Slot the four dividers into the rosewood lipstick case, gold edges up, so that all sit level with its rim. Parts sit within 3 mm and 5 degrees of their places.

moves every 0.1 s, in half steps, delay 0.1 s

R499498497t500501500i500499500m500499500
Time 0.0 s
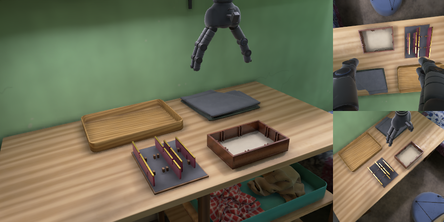C526 R536564474500600499403500477152t500408677i515590678m485590678e642470454

R495500496t500509500i500491500m500491500
R491504496t500512500i500488500m500488500e489494496
R480512496500498500500t500511500i500489500m500489500e480484490
R468520494t500509499i500490499m500490499e470482488
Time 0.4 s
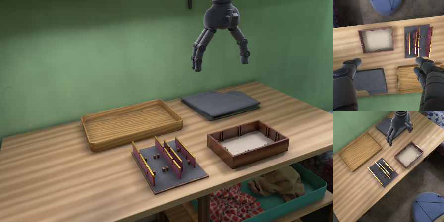C526 R534566474500600499403500476136t500419677i515579679m485579679e640468452

R460526493502496501500t500507500i500489500m500489500e460484487
R457530494t500506500i500489500m500489500e458486486
R457530494499496502500t500506500i500489500m500489500e456488485
R457530496t500507500i500489500m500489500e458498492
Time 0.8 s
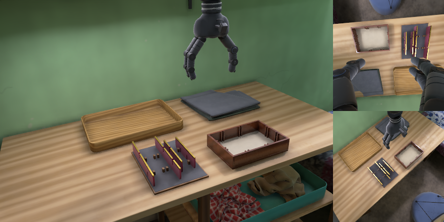C526 R525573474500600499403500474116t500428677i515566678m485566678e630464449

R457532494501496503500t500507500i500489500m500489500e461516502
R455532493501496503500t500508500i500489500m500489500e463526507
R455534495501496503500t500508500i500489500m500489500e461530506
R455532495501496503500t500509500i500488500m500488500e459528506
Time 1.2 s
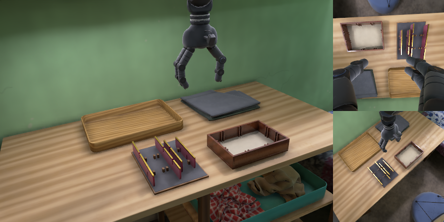C526 R516580473499600499404498471094t500437677i515553678m485553678e621467449

R455532493t500509500i500488500m500488500e460528504
R455530493501496503500t500509500i500488500m500488500
R455532493t500509500i500488500m500488500
R455530493499496502500t500510500i500488500m500488500
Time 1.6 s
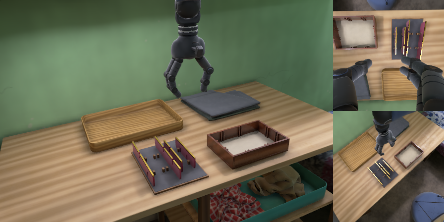C526 R506588472498600499405497469070t500447677i515539678m485539678e612472449

R455532493499496502500t500511500i500487500m500487500
R455530493501496503500t500512500i500487500m500487500
R455532493t500512500i500487500m500487500
R455532493502496501500t500513500i500493500m500493500
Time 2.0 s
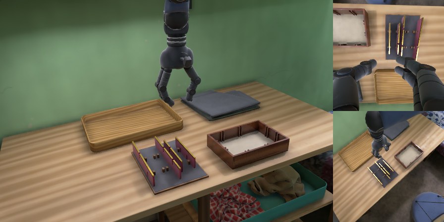C526 R497595471497600498406496466041t500461677i515525679m485525679e603479448

R457532496t500513500i500494500m500494500
R457532494501496503500t500513500i500496500m500496500
R457538494t500510500i500499500m500499500
R457548494501496503500t500505498i500494498m500494498
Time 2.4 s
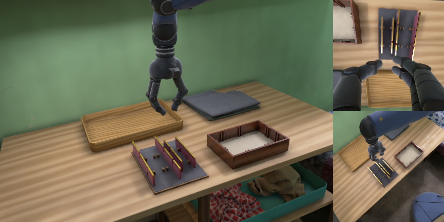C526 R486605470496600498407496463019t500477677i515519678m485519678e594486447

R459564495t500504500i500499500m500499500
R465576495501498503500t500505498i500495498m500495498
R474568494t500511497i500493498m500493498
R486546497502498501500t500501500i500499500m500499500
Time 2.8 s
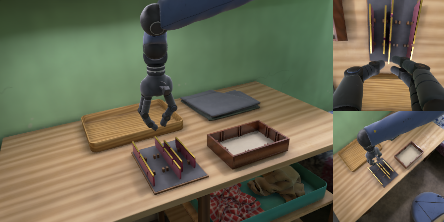C526 R479619470496600498408495462010t500482675i515514677m485514677e585497447

R494522498t500504499i500498499m500498499
Rt500496502i500505502m500505502
hold
hold
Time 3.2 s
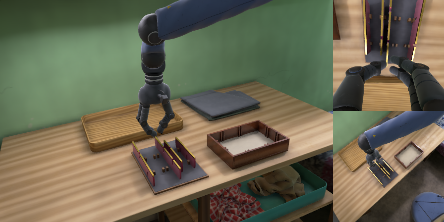C526 R479622470496600498408495461012t500482676i515517678m485517678e584499447

hold
Ri500501500m500501500
hold
R501496496
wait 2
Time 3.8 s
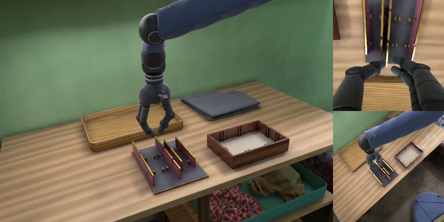C526 R479622469496600498408495461013t500481676i515517678m485517678e585499447

hold
R503502499
R504510501499502502500
R504520501
R502526501
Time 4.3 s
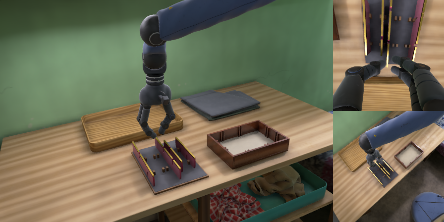C526 R479624470495600498408494462014t500481676i515517678m485517678e585501448

R501530498
R499530497t500504500i500496500m500496500
R499522497500500500500i500495500m500495500
R501512498t500504500i500495500m500495500
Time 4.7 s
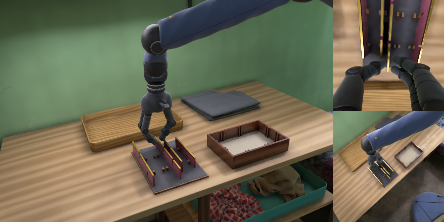C526 R479631470495600498408494462009t500484676i515515678m485515678e584506449

R501504498t500504500i500495500m500495500
R501500498t500504500i500495500m500495500
Rt500504500i500495500m500495500
Rt500503499i500497499m500497499
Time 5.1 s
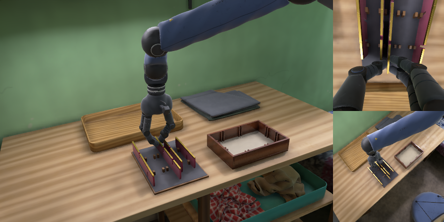C526 R479632470495600498408494462002t500487677i515511679m485511679e585506449

R501496498t500510495i500492496m500492496
R501488498t500517491i500487493m500487493
R499474497t500518491i500486493m500486493
R499454497t500518491i500485493m500486493e497474492
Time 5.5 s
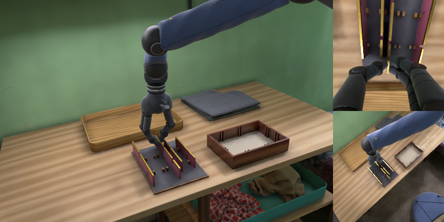C526 R479629470495600498408494462000t500488676i515510678m485510678e585505449

R501438498m500486494e499464491
R503434497e503464493
R511440498498504499500e510472497
R532458500498514499500e531480510
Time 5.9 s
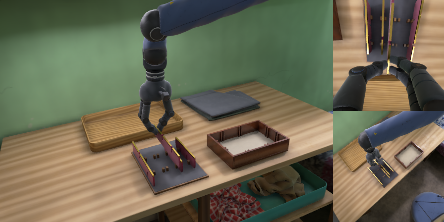C526 R480616470495600498407494463000t500488676i515510678m485510678e587496447

R556478498500526500500
R589490496500538500500
R613496497498548499500
R624498496498554499500e618508544
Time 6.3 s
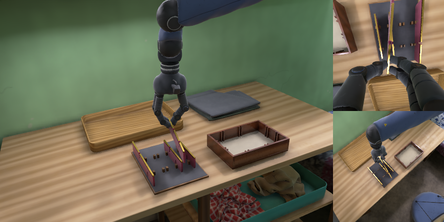C526 R501614470494600500400494495000t500488676i515510678m485510678e607495456

R624498495498554499500e619504536
R624498497498554499500e619512531
R624498497498556499500e619514525
R624500497498556499500e616510517
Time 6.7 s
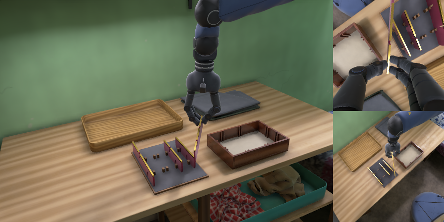C526 R526614470494600502405494531000t500488676i515510678m485510678e634496463

R622500496499554497500e604478502
R622498496499554497500e600476496
R623496494498554499500e611494496
R624502497498554499500e615510495
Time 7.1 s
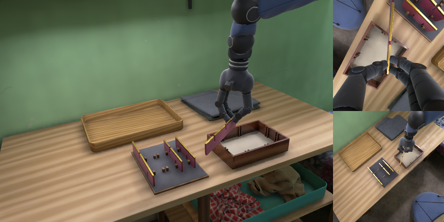C526 R553614469495600504426494567000t500488676i515510678m485510678e659492463

R621504498498554499500e611514491
R608508497499548497500e598516491
R589510496499540497500e581518491
R557508496499528497500e554514493
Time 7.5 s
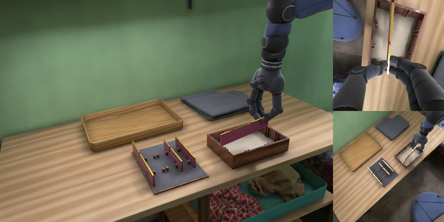C526 R577616469497600505455494589000t500488676i515510678m485510678e681495461

R529506498499514497500e527512498
R510502497e511506500
R501498498501502498500e506502500
R499498497e502502501
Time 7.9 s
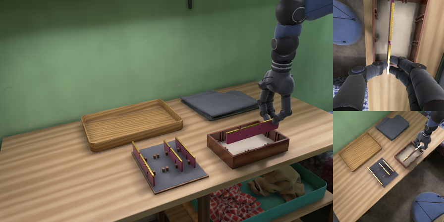C526 R581617469498600505461495592000t500488676i515510678m485510678e685496460

R499498497500500500500
hold
R498502495503500499500
R497506492
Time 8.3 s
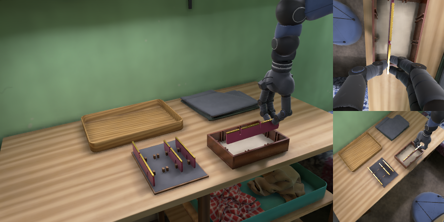C526 R581618469498600506461494592000t500488676i515510678m485510678e684496460

R496508494504498495500
R497508497505498493500
R497510497
R499512497
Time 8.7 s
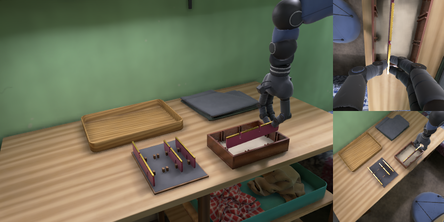C526 R581620468501600508460493591000t500488676i515510678m485510678e680496461

R499512497499500502500
R497512497498500506500
R499512497497500507500
R501512498497500507500
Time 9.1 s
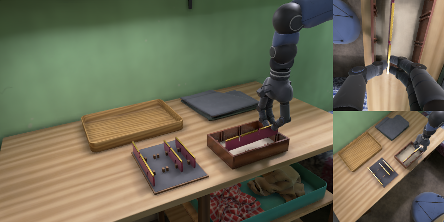C526 R581624468498600506460493592000t500488676i515510678m485510678e683500462

R503510499498500506500
R503510499
R501514498e508510501
R499520497e501512503
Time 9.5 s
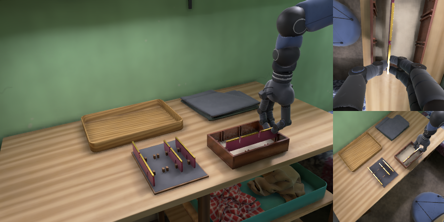C526 R582627469496600505461493592000t500488676i515510678m485510678e686503462

R499522497e500520504
R499520497t500513494i500489495m500490496e505518504
R499514497t500505498i500496498m500496498
R499510497t500499500i500501500m500501500
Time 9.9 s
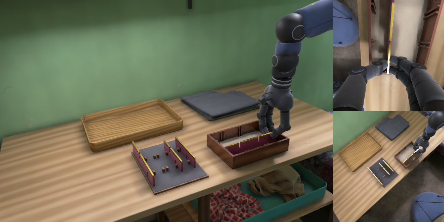C526 R581631469496600505460493592000t500488676i515510678m485510678e685505462

Rt500498500i500502500m500502500
Rt500497500i500503500m500503500
Rt500496500i500504500m500504500
Rt500495500i500505500m500506500
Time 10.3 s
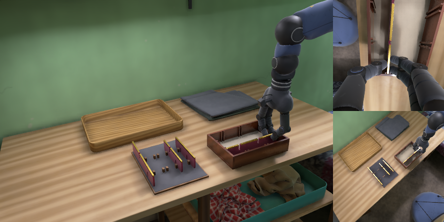C526 R581632469496600505461493592006t500485676i515514678m485514678e685506462

R499498497t500497500m500505500
R499496497
R499488497m500501500
R499476497
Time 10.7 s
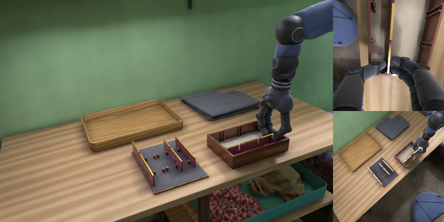C526 R582631469496600505461493592014t500482676i515517678m485518678e685505462

R497462497t500499500m500499500
R489454496500496500500
R467462496500486500500e478476500
R443478493500472500500e450482506
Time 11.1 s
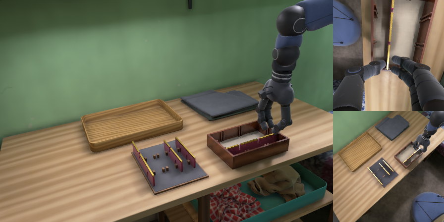C526 R578623468495600505456493590014t500481676i515518678m485518678e683500462

R412492489501458498500e420492514
R387496486501446498500e397496516
R375496486500442500500e388496512
R375496484502440501500e386496507
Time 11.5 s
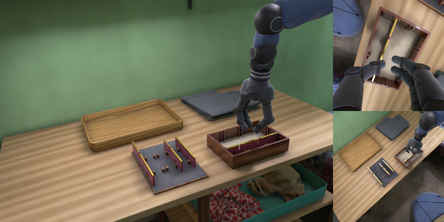C526 R556622466494600503426494567014t500481676i515518678m485517678e662498464

R375498484502438501500e383496502
R375498484502440501500e382496495
R375498484502440501500e380494488
R375496484503440499500
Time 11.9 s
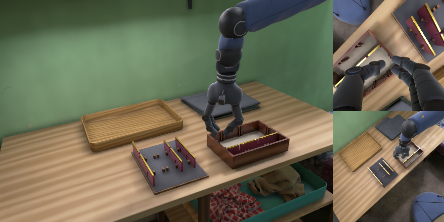C526 R528622462494600501404494526014t500481676i515518678m485517678e634496463

R375496484503440499500
R375496484502440501500e377496469
R383496487502442501500e383494463
R394496487502448501500e392498463
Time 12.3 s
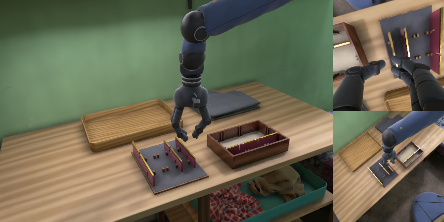C526 R501622459495600498402495481014t500481676i515518678m485517678e607494455

R423498489502464501500e422502470
R453496493502478501500
R480498497
R496498499499496502500
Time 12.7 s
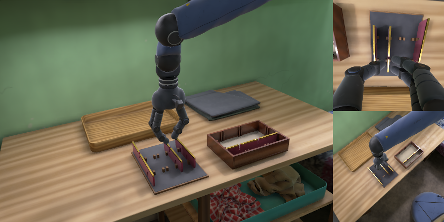C526 R489622458496600498407495462014t500481676i515518678m485517678e595493450

hold
R501498498
hold
R501502498
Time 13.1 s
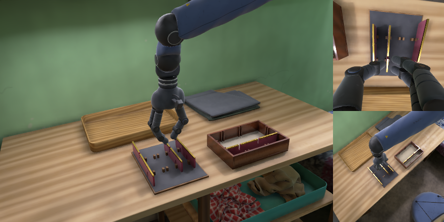C526 R489622458495600497408494462014t500481676i515518678m485517678e595493451

R501510498
R501522498
R501530498
R501532498
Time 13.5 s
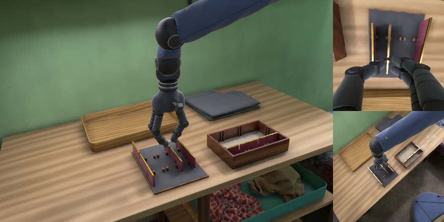C526 R490627458495600497408494462014t500481676i515518678m485517678e595497451

R501528498t500503500i500495500m500496500
R501522498t500504500m500495500
R499514497i500494500
Rt500504501i500494500m500495500
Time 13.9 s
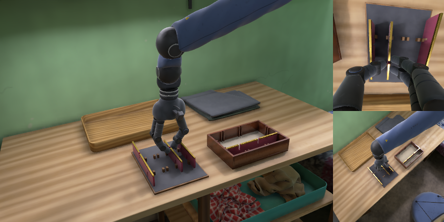C526 R490632458495600497408494462006t500484676i515513678m485513678e594501452

Rt500504501i500494500m500495500
R500498500t500504500i500495500m500495500
Rt500502499i500498499m500499500
Rt500508496i500493497m500495498
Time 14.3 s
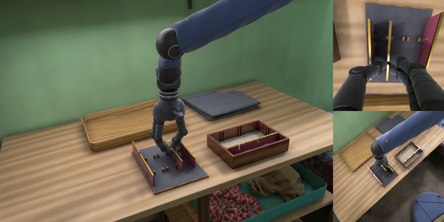C526 R490632458495600497408494462002t500486677i515510679m485510679e594501452

Rt500515493i500488494m500490495
Rt500520490i500484492m500486493
hold
Ri500484493m500486494
